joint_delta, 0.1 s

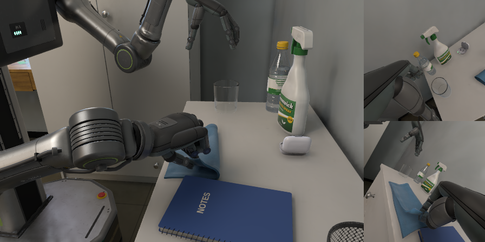R joints 21 38 89 86 -61 -49, 692 -339 39, 32 38 -87, 56 66 50, 0, tips 17 43 148, 20 60 149, 8 54 75, -12 51 66, -26 49 60. L joints 55 -10 100 -13 -116 12, 708 44 207, 0 0 -100, -100 0 0, 114, tips 18 13 147, 25 -124 148, 5 -124 149, -15 -125 145, -33 -123 122. Torso joints 648. Camera 757 -850 364, -15 89 -42, 99 15 -4

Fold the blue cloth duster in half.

Rt505539481i508462478m500500500r500500500l501499500
